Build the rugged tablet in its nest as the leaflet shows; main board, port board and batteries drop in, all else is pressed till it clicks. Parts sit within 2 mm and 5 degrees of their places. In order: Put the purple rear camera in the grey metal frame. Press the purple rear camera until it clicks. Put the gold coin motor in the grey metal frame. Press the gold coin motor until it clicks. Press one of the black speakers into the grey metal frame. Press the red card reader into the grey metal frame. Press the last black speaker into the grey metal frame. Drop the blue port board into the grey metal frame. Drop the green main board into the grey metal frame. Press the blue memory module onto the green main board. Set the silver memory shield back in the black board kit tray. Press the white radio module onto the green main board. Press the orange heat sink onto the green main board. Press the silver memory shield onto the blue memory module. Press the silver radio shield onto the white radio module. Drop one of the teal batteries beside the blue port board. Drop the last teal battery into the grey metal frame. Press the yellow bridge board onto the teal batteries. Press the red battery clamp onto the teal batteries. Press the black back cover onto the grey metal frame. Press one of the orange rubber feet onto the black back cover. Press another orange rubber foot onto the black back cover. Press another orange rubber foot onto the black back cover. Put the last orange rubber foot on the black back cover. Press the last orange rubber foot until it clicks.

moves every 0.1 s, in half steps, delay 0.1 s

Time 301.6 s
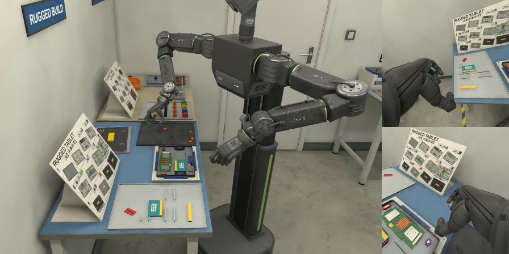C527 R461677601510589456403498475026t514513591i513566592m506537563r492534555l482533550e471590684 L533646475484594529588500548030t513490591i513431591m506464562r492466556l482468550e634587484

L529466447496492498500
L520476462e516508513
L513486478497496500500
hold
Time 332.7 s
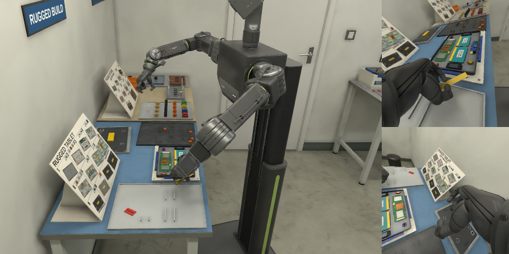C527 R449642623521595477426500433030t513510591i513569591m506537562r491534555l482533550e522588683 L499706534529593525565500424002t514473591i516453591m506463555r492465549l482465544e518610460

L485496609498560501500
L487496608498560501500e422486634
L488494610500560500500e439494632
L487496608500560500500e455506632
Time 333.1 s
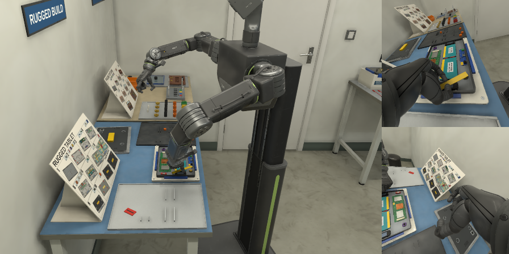C527 R450642623521595477426500433030t513510591i513569591m506537562r491534555l482533550e522588683 L496706550535593514538500407002t515473591i516453592m506463555r492465549l482465544e505607480

L489500601500554500500e470516622
L488506588500548503500e485528607
L493512566500536503500e497534581
L497518547501526502500e505536559
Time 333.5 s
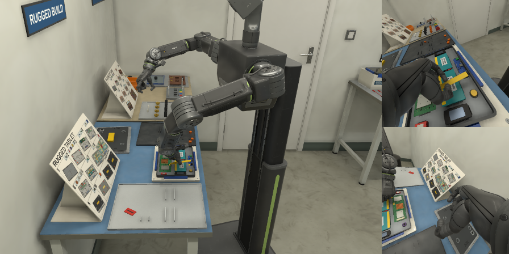C527 R449642623521595477426500433030t513510591i513569591m506537562r491534555l482533550e522588683 L494706564537593504511500401002t515473591i516453592m506463555r492465549l482465544e501611497

L501518526500514500500e508532535
L503514513e507526518
L504508505e507518505
L503504500e506512498
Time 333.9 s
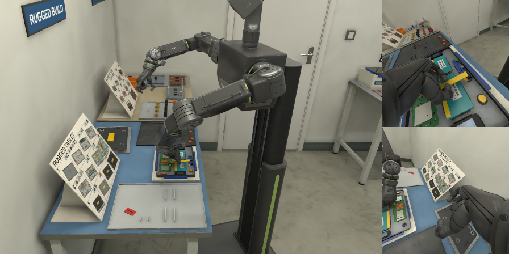C527 R450642623521595477426500433030t513510591i513569591m506537562r491534555l482533550e522588683 L494709568538593502505500400002t515473591i516453592m506463555r492465549l482465544e502615501

hold
hold
hold
hold
L503502500499494514500
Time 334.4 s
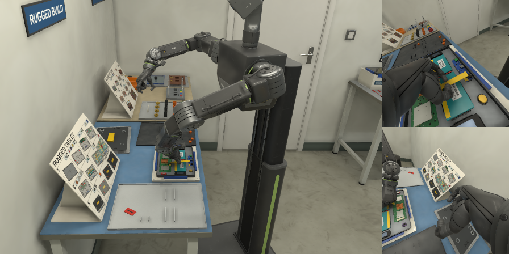C527 R450642623521595477426500433030t513510591i513569591m506537562r491534555l482533550e522588683 L494709568538593502505500400002t515473591i516453592m506463555r492465549l482465544e502616500

L504504502499488527500e497488481
L504506502499488527500
L504510502
L503512500e508516494
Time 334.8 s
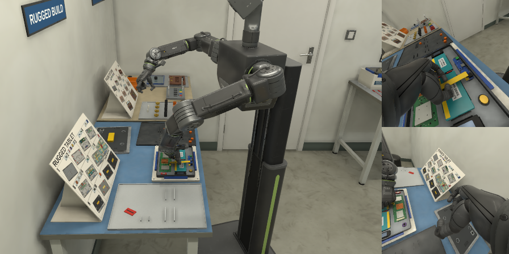C527 R450642623521595477426500433030t513510591i513569591m506537562r491534555l482533550e522588683 L494710568528596503510500400002t515473591i516453592m506463555r492465549l482465544e502614498

L503514500e510522497
L502512499e510526497
L502510499e510520497
L502508499e509518498
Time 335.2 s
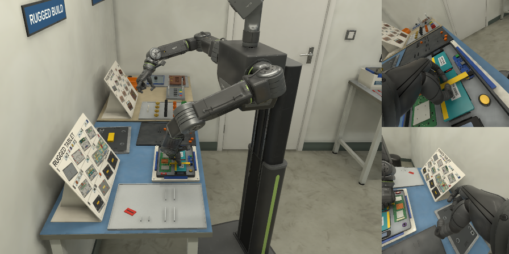C527 R450642623521595477426500433030t513510591i513569591m506537562r491534555l482533550e522588683 L494712568526597503511500401002t515473591i516453593m506463555r492465549l482465544e504617497

Le507516499
L503506500
L503506500
hold
